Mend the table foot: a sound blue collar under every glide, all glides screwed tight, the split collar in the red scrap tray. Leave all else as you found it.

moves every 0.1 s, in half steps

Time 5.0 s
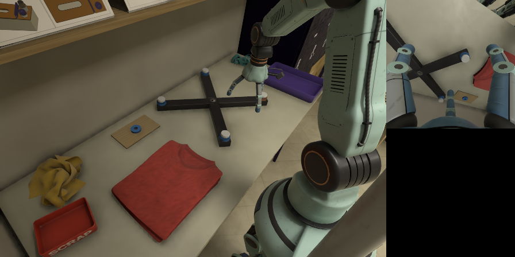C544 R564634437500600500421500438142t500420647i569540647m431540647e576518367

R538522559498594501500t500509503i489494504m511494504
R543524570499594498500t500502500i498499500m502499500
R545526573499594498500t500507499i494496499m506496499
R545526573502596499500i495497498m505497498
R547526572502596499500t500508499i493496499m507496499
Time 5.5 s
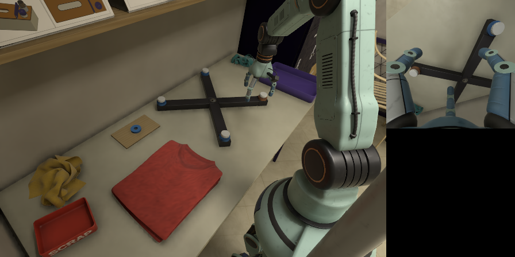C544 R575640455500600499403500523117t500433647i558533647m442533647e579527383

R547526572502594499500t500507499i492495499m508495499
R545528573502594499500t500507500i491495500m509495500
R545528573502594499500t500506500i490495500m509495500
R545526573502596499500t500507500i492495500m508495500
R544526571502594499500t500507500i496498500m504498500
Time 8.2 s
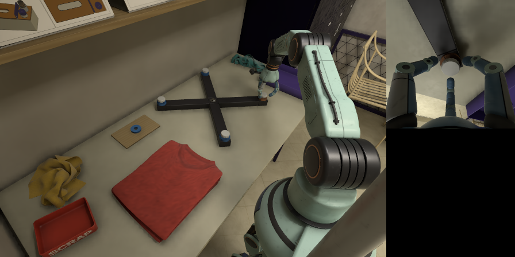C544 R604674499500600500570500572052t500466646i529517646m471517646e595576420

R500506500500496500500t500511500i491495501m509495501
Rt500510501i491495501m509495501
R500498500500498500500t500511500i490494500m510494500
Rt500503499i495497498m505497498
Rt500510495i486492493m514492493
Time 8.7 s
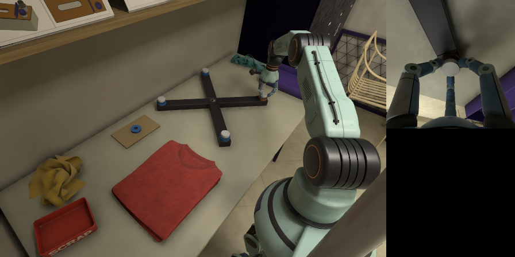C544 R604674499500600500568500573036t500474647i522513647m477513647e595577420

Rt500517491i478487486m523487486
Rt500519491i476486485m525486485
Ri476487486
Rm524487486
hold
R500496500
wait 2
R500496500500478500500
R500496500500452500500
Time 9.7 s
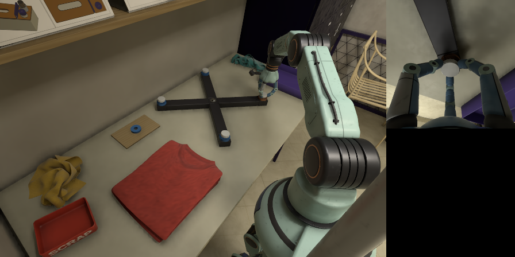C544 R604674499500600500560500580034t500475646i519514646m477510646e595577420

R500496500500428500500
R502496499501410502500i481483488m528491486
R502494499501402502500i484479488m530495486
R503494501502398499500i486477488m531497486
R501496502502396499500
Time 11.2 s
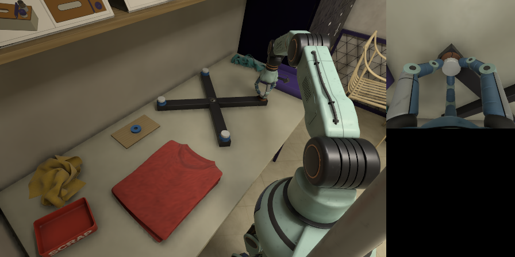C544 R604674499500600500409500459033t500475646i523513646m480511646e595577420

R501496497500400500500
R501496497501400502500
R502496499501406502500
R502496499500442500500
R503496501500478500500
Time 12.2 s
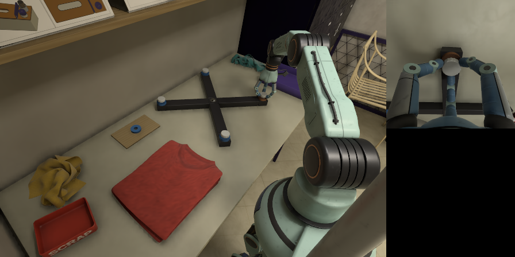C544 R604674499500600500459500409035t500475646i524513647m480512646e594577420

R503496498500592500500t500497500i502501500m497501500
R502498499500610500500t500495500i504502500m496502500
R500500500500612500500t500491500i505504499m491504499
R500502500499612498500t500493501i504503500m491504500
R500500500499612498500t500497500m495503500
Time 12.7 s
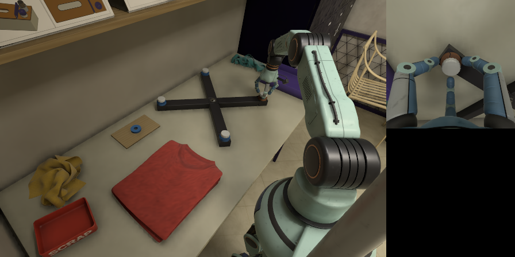C544 R604673499500600500401500486052t500466646i529517647m470517646e595576420

R500500500500612500500
R500500500500610500500
R500500500500610500500
R500500500500612500500t500499501
R500500500498612501500
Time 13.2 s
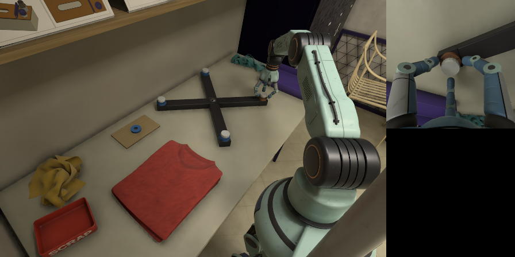C544 R604673499500600500438500579053t500466647i530517647m470518646e595576420

R500500500498612501500
R500500500500612500500
R500500500499612498500
R500500500499610498500
R500500500500612500500
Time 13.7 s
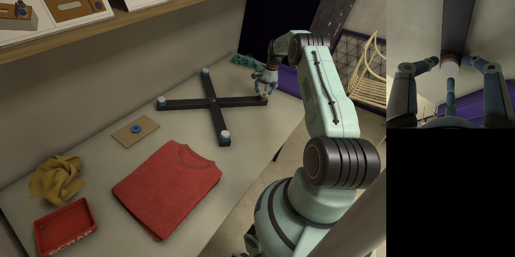C544 R604673499500600500537500593053t500465647i530517647m470518646e595577420

R500500500500610500500
R502500499500612500500
R500500500500610500500
R500500500500612500500
R500500500500610500500
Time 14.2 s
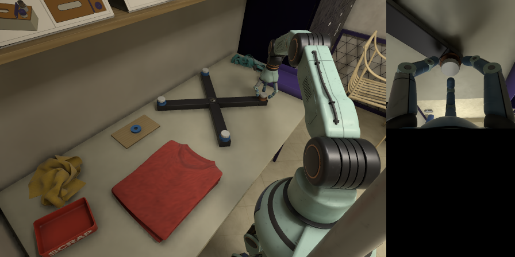C544 R604673499500600500599500514053t500465647i530517647m470518646e595576420

R500500500500610500500
R500500500499612498500
R500500500499612498500
R500500500500612500500
R500500500500612500500t500506500i495497500m503498501
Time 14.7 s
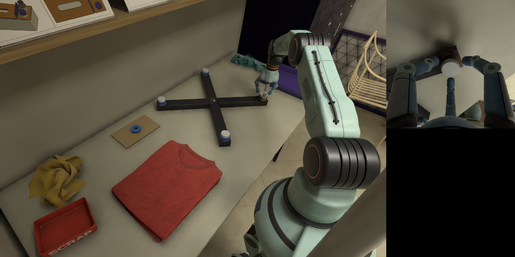C544 R604673499500600500570500429053t500465647i530517647m470518646e595576420

R500500500500612500500
R500500500499602498500t500511499i491495499m508495500
R500500500499560498500t500511500i490495500m511493500
R500500500500506500500t500506500i495498500m510494500
R499500498500450500500t500502499i498499499m502499499
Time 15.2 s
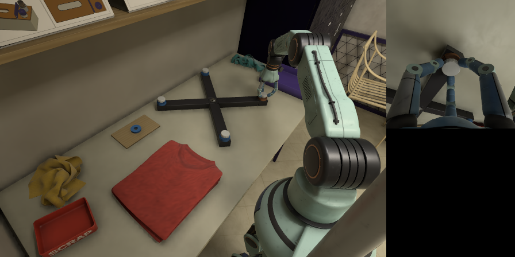C544 R604673499500600500517500401036t500475648i522513648m477513648e595576420

R499502498500408500500t500506497i492495496m507496496
R500502500500390500500t500512495i486491493m514493493
R500500500501388502500t500515493i483490491m517491491
R500500500501388502500i484490492
R502500499500388500500t500514494
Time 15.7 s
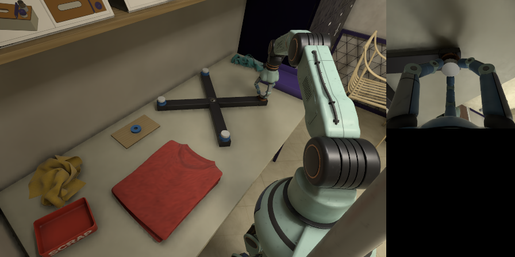C544 R604673499500600500593500462034t500476646i521512646m478513646e595576420

R502498499500388500500
R502498499500390500500m516492493
R502498499500390500500
R502498499500388500500
R502498499501388502500
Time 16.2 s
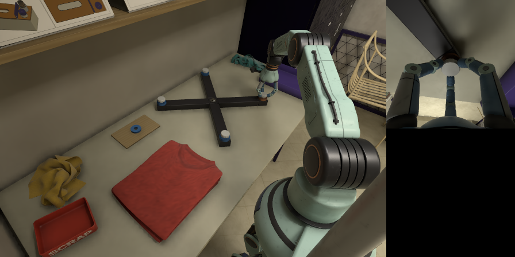C544 R604673499500600500579500561034t500475647i522512646m478513646e594576420

R503498501501388502500
R503498501500388500500
R503498501500388500500
R503498501500388500500
R503498501500388500500
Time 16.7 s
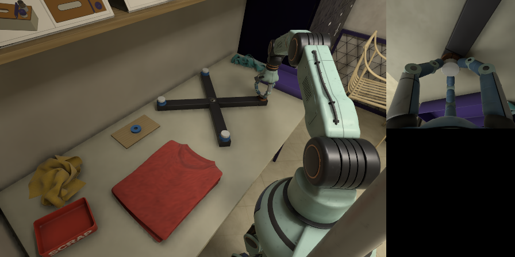C544 R604673499500600500487500599034t500476646i522512646m478513646e595576420

R501498502500388500500
R501498502501388502500
R501498502501390502500
R502498503500390500500
R501498502502388499500
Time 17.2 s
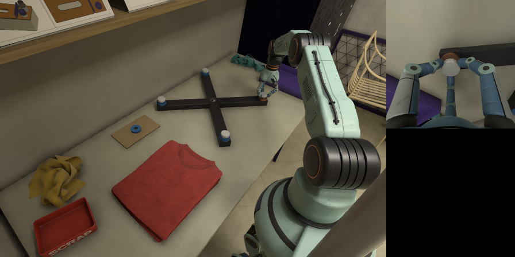C544 R604673499500600500412500548034t500476646i522512646m478513646e595576420

R501500502501388502500
R499500503501388502500
R499498503500388500500
R498498501502388499500
R498500501501388502500
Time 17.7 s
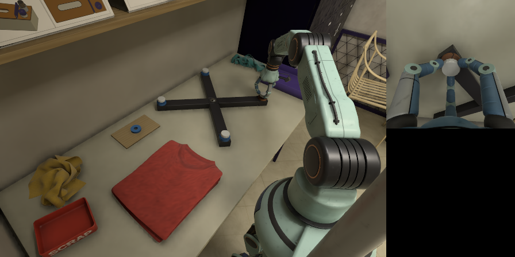C544 R604673499500600500420500440034t500476646i522512646m478513646e595576420

R498500501501388502500
R500498500500396500500
R500500500500434500500i484490492m515490493
R500500500500476500500
hold
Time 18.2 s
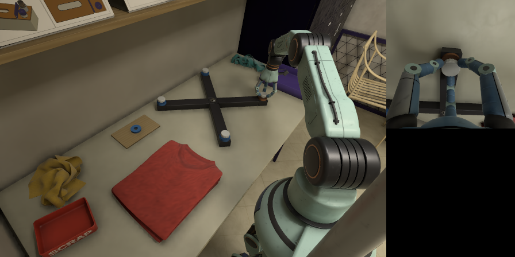C544 R604673499500600500469500405034t500476646i522512646m478513646e595576420

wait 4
R500502500
hold
hold
R500502500500506500500t500507498i492495497m508495497
R500502500500518500500t500501500i499500500m501500500
R500502500500554500500t500498500i502501500m498501500
R500502500500590500500t500496500i503502500m496501500
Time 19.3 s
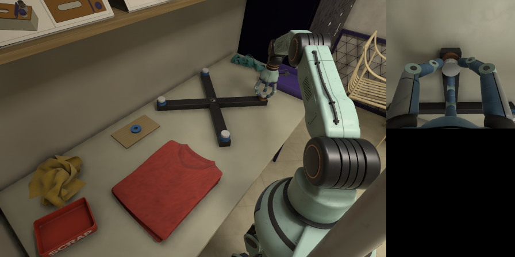C544 R604673499500600500452500412037t500474647i523512647m477514647e595576420

R500502500500610500500t500491500i507505500m492503500
R498500501499612498500t500492500m493503500
R498498501499610498500m496502500
R500500500500612500500m499501500
R500500500500612500500
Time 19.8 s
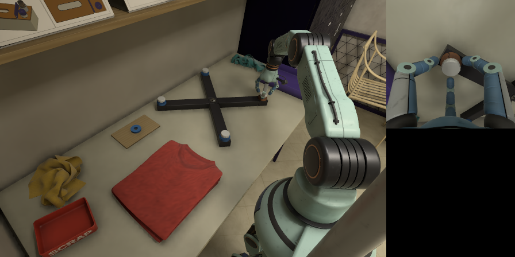C544 R604673499500600500400500497054t500465647i530517647m470517647e595576420

R500500500500610500500
R500500500500612500500
R500500500500612500500
R500500500498612501500
R500500500498612501500
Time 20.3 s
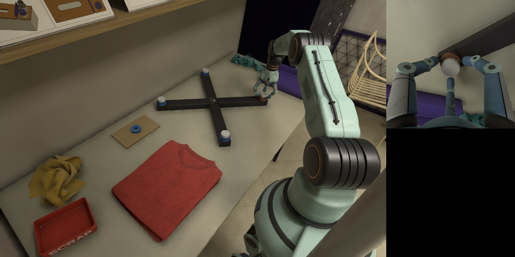C544 R604673499500600500447500585054t500465647i530517647m470517647e595576420

R500500500500612500500
R500500500499610498500
R500500500499610498500
R500500500500612500500
R500500500500612500500
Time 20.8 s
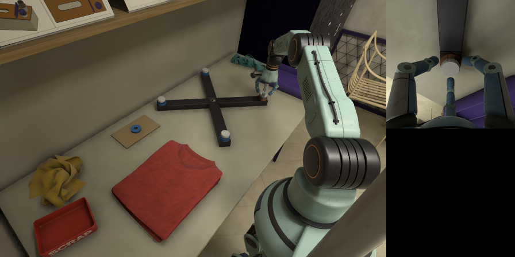C544 R604673499500600500547500588054t500465647i530517647m470517647e595576420

R500500500500610500500
R500500500500610500500
R500500500500612500500
R502500499500612500500
R500500500499612498500
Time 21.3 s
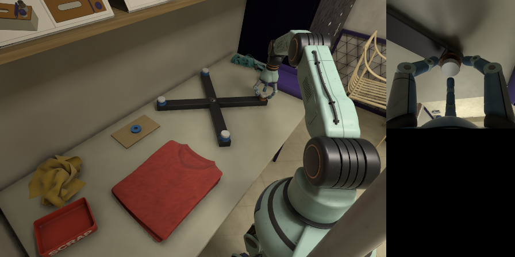C544 R604673499500600500600500504054t500465647i530517647m470517647e595576420

R500500500499612498500
R500500500500610500500
R500500500500612500500
R500500500500612500500t500505500i495498500m505497500
R500500500499610498500
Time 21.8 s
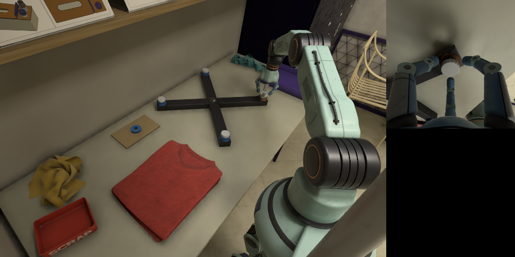C544 R604673499500600500553500415052t500466647i529517647m471517647e595576420

R500500500499602498500t500510500i491495500m509495500
R500500500500558500500t500512500i490494500m511494500
R500500500500506500500t500504499i495497499m505497499
R500500500500450500500t500506496i491495495m509494495
R500500500500408500500t500511494i485491492m516491491
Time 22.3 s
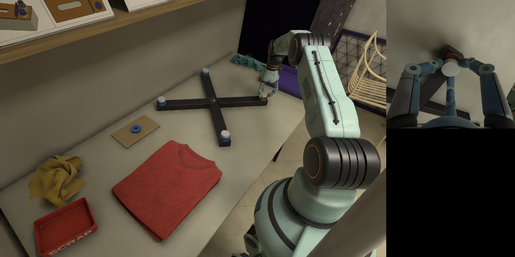C544 R604673499500600500525500403036t500474647i522513647m477513647e595577420

R500500500501392502500t500513494m517491491
R500498500501390502500t500512495m516492492
R500498500500388500500
R500498500500386500500m516492493
R500498500501388502500
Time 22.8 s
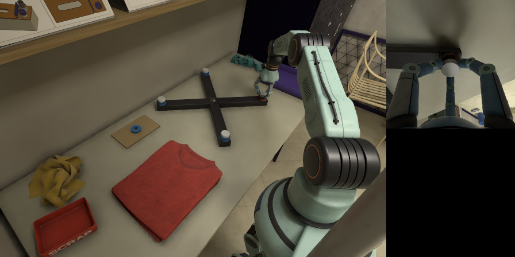C544 R604673499500600500596500472034t500475646i521513646m478512646e595577420

R500498500501388502500
R500498500501388502500
R500498500500388500500
R502498499500388500500
R502498499500388500500
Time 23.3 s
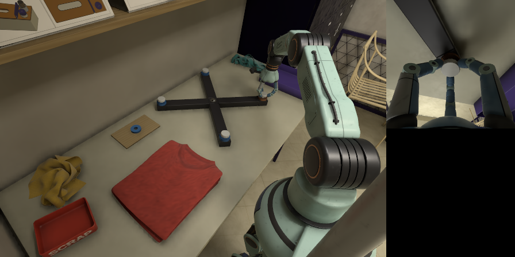C544 R604673499500600500572500569034t500475646i521512646m478512646e595576420

R502498499501390502500
R500498500501388502500
R500498500500386500500
R501498502500388500500
R503498501500390500500
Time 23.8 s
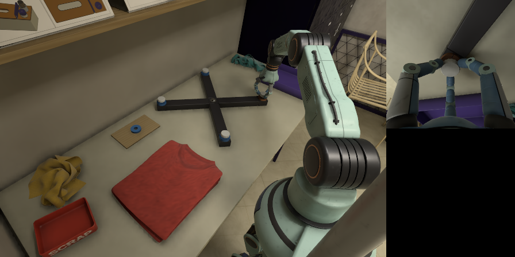C544 R604673499500600500487500599034t500475646i522512646m478512646e595576420

R502498499500390500500
R500498500500388500500
R501498502500388500500
R501498502500388500500
R501498502501388502500
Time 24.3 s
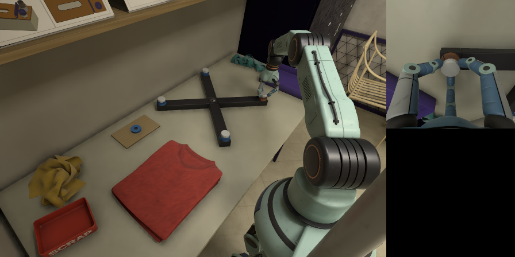C544 R604673499500600500404500529034t500475646i522512646m478513646e595577420

R500498500501388502500
R500498500500388500500
R501498502500390500500
R501498502500390500500
R500498500503388501500
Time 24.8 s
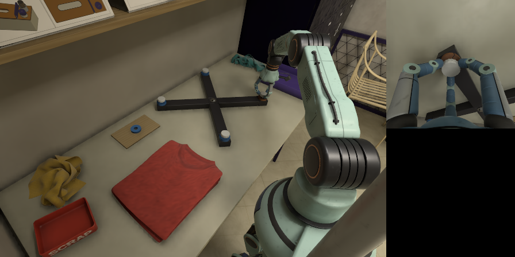C544 R604673499500600499427500432034t500475646i522513646m478513646e595577420

R500498500503396501500
R500498500500434500500
hold
hold
hold
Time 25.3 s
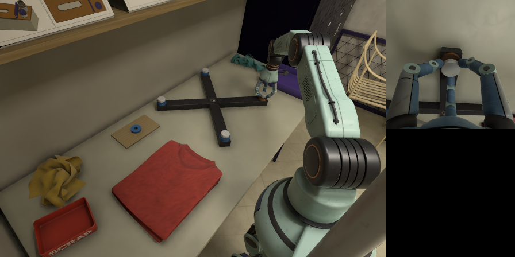C544 R604673499500600500469500405034t500475646i522513646m478513646e595576420

R500498500500506500500t500506498i492495497m508495497
R500498500500518500500t500501500i499500500m501500500
R500498500500554500500t500498500i502501500m498501500
R500500500500590500500t500496500i503502500m496501500
R500500500500606500500t500492500i506504500m493503500
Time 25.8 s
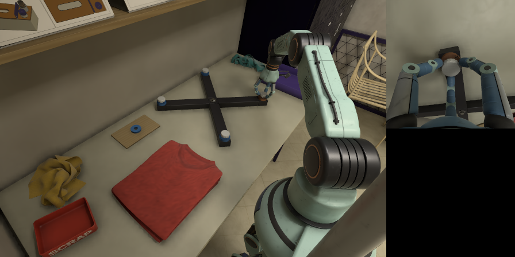C544 R604673499500600500435500424040t500473646i524513647m476514647e595576420

R500500500500610500500i506504500
R500500500499612498500i504503500
R500500500499612498500
R500500500500612500500
R500500500500610500500
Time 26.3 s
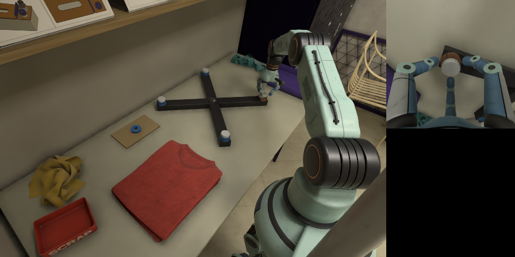C544 R604673499500600500402500518053t500466646i530517647m470517647e595576420

R500500500500610500500
R500500500500612500500
R500500500500612500500
R500500500498612501500
R500500500498610501500
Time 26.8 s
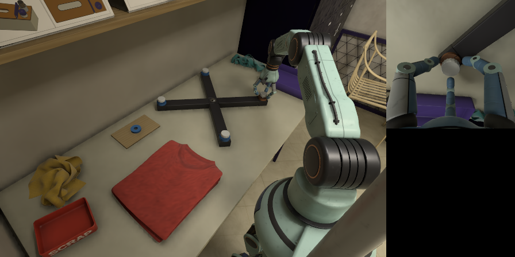C544 R604673499500600500466500594053t500466646i530517647m470517647e595576420

R500500500500610500500
R500500500499612498500
R500500500499612498500
R500500500500612500500
R500500500500612500500
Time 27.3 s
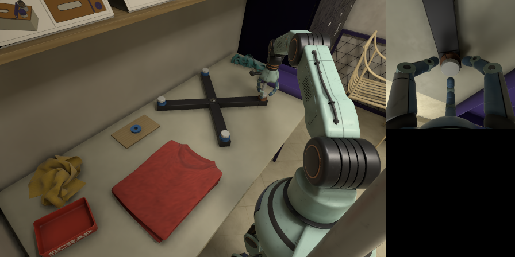C544 R604673499500600500564500577053t500466646i530517647m470517647e595576420

R500500500500612500500
R500500500500612500500
R500500500500610500500
R500500500499610498500
R500500500499612498500
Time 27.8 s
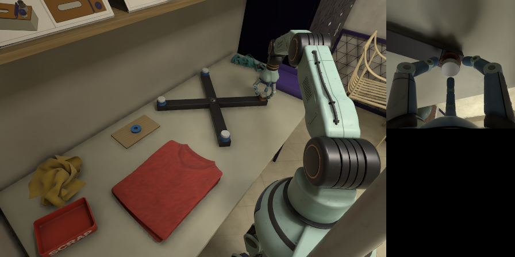C544 R604673499500600500600500494053t500466646i530517647m470517647e595576420

R500500500500612500500
R500500500500612500500
R500500500500610500500t500504501i496497500m505497500
R500500500499612498500
R500500500499604498500t500509500i491495500m509495500
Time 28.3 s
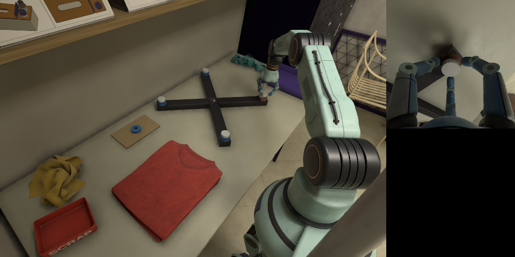C544 R604673499500600500535500406046t500469647i527516647m473515647e595576420

R500500500500560500500t500512500i489494500m510494500
R500500500500506500500t500504498i495498498m505497498
R500500500500450500500t500506497i491495496m509494495
R500500500500408500500t500511494i486491492m516491491
R500498500500390500500t500512495i486490492m517492492
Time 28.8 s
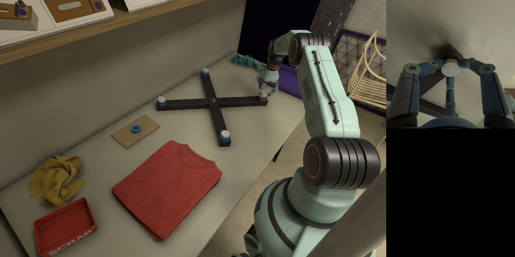C544 R604673499500600500544500410035t500475646i521513646m477512646e595576420

R500498500501390502500
R500498500501390502500t500511496i487491493
R500498500501388502500
R500498500500386500500m517493493
R500498500500386500500
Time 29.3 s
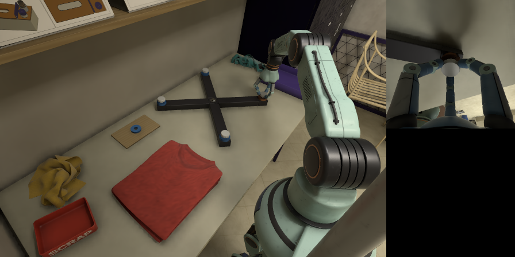C544 R604673499500600500600500492034t500475646i521513646m478512646e595576420

R500498500501388502500
R500498500501390502500
R500498500502390499500
R500498500502388499500
R500498500500388500500
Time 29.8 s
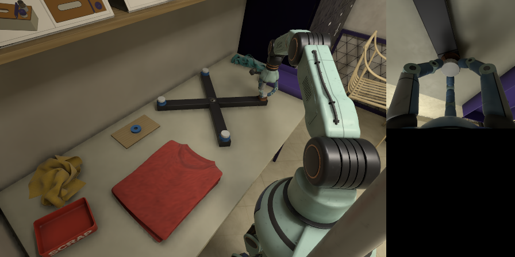C544 R604673499500600500557500582034t500475646i522513646m478512646e594576420

R501498502500388500500
R501498502501390502500
R500498500501390502500m516494493
R500498500500388500500
R500498500500388500500
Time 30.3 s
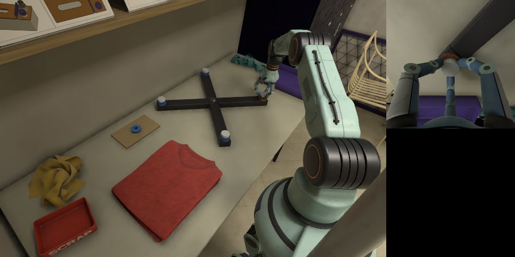C544 R604673499500600500467500594034t500475646i522512646m478512646e595576420

R500498500500388500500
R500498500500388500500
R500498500500388500500
R500498500501388502500
R500498500501388502500
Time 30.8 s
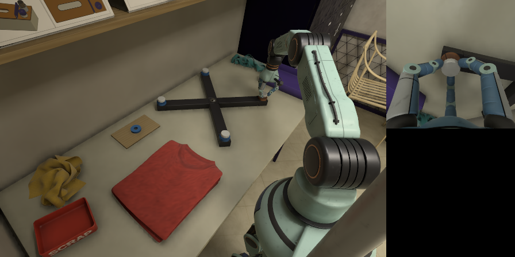C544 R604673499500600500400500508034t500475646i522512646m479513646e595576420

R500498500500390500500
R500498500500388500500
R500498500500388500500
R502498499501390502500
R500498500501396502500
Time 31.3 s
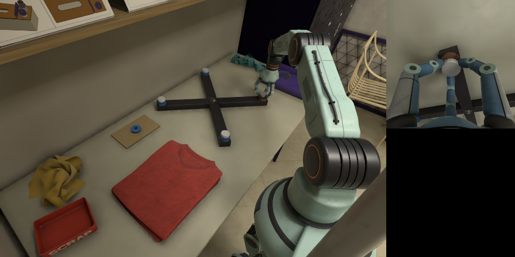C544 R604673499500600500435500424034t500476646i522513646m479513646e595576420

R500498500500436500500
R500498500500476500500
Rt500508496i487492494m513494494
Rt500506498i490494496m511496496
Rt500505498i492495497m508497497
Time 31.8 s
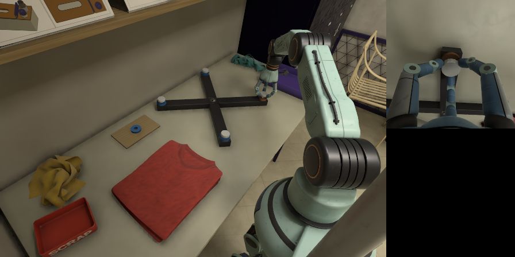C544 R604673499500600500469500405035t500475646i523513646m478513646e595576420

R502498499500506500500t500502500i497498499m503499499
R502498499500518500500t500499500i501500500m499500500
R500500500499554498500t500497500i503502500m498501500
R500500500499590498500t500495500i504503500m496502500
R500500500500608500500t500492500i506504500m493503500
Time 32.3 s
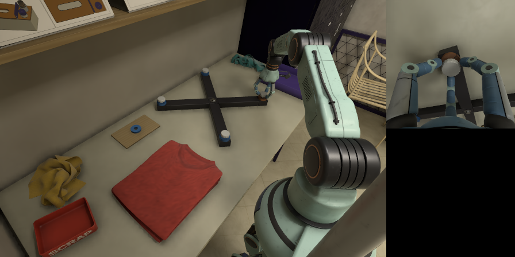C544 R604673499500600500435500424041t500472646i525514646m476515647e595576420

R500500500500612500500t500494500i504503500
R500500500500610500500
R500500500500612500500i501501500m499500500
R500500500500612500500
R500500500498612501500
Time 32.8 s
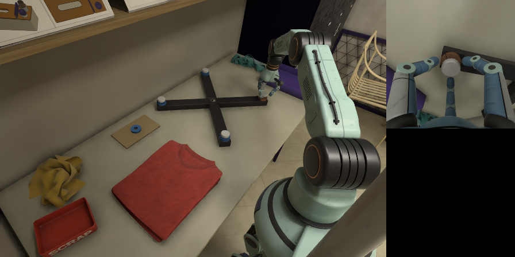C544 R604673499500600500404500528053t500466646i530517646m470517647e595576420

R500500500498610501500
R500500500499610498500
R500500500499610498500
R500500500500612500500
R500500500500612500500
